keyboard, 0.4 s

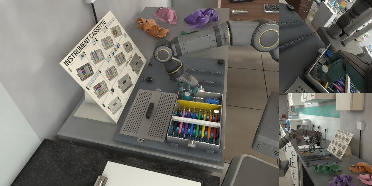R 122 597 631, -10 99 4, 95 11 -30, 13, tips 13 21 104, 12 57 106, 6 38 52. Base. Camera 642, -7 67 74, 99 11 0

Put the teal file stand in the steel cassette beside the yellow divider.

> f5 x13
